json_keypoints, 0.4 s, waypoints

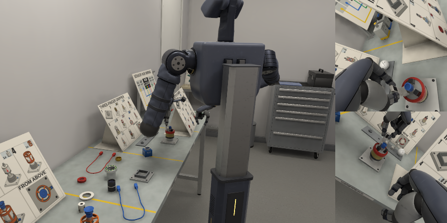R 431 -66 125, 1 0 -100, 53 85 1, 16, tips 15 25 124, 15 69 126, 7 43 74, -10 40 66, -21 39 60. L 462 161 128, 1 -2 -100, -100 -1 -1, 2, tips 15 -34 124, 16 -58 125, 6 -45 63, -10 -43 56, -22 -42 51. Base. Camera -1066 547 632, 93 -24 -26, -24 -97 2
{"right": {"points": [430.4, -66.6, 245.1, 421.8, -81.8, 125.0, 440.8, -51.1, 125.2], "thumb": [14.8, 24.9, 124.3], "index": [15.3, 68.6, 125.7], "middle": [6.6, 43.5, 74.0], "ring": [-9.8, 40.3, 66.1], "little": [-21.5, 39.2, 59.7]}, "left": {"points": [461.1, 163.2, 247.9, 450.5, 160.7, 127.9, 473.0, 160.9, 128.0], "thumb": [15.2, -34.0, 124.1], "index": [16.3, -58.0, 125.2], "middle": [6.3, -45.0, 62.5], "ring": [-10.1, -43.4, 55.8], "little": [-21.9, -41.5, 50.9]}, "base": [0.0, 0.0, 0.000]}

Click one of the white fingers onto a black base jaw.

{"right": {"points": [431.0, -66.3, 244.2, 422.5, -80.7, 124.0, 441.2, -50.6, 124.3], "thumb": [15.0, 25.5, 124.6], "index": [15.1, 68.0, 125.2], "middle": [6.6, 43.6, 74.2], "ring": [-9.8, 40.1, 66.0], "little": [-21.0, 39.2, 59.1]}, "left": {"points": [461.6, 163.0, 251.9, 451.8, 160.7, 131.9, 471.8, 160.8, 131.9], "thumb": [18.2, -46.0, 121.1], "index": [17.7, -47.1, 121.4], "middle": [6.3, -44.4, 63.1], "ring": [-10.3, -43.6, 55.6], "little": [-21.5, -41.5, 50.9]}, "base": [0.0, 0.1, 0.000]}
